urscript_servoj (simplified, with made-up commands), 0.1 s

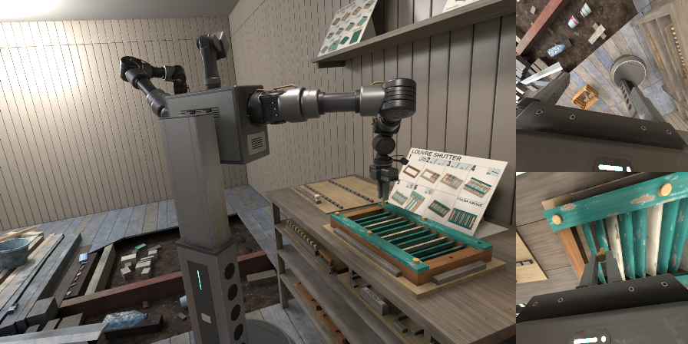R joints 93 84 -117 109 -67 -7 -27, 335 -556 142, 0 0 -100, -63 -78 0, 15. L joints 2 129 7 123 -73 37 130, 335 492 467, 0 0 -100, 0 -100 0, 110. Torso joints 886. Base. Camera -832 -779 560, 80 56 -24, 55 -83 -11
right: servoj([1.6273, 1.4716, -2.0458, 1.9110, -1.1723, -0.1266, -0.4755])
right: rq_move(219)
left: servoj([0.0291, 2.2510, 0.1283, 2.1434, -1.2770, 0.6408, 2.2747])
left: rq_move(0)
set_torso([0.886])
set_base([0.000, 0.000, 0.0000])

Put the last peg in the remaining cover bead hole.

right: servoj([1.6201, 1.5862, -2.0238, 1.8142, -1.1810, -0.0948, -0.6773])
right: rq_move(255)
left: servoj([0.0281, 2.2515, 0.1288, 2.1435, -1.2768, 0.6402, 2.2752])
set_base([0.000, 0.000, -0.0003])
